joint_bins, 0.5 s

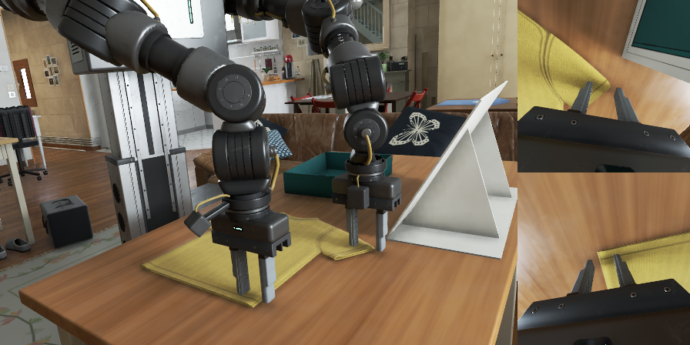R joints 73 -3 -123 40 -56 12 34, 604 -106 22, 0 0 -100, -95 -31 0, 36. L joints 73 2 -118 42 -58 8 65, 606 142 19, 0 0 -100, 95 31 0, 40. Torso joints 837. Base. Camera 1067 -394 338, -80 54 -24, 57 81 -8

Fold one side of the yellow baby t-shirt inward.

125 125 126 121 130 131 126 84 126 127 127 124 129 129 126 94 128 128 128 128
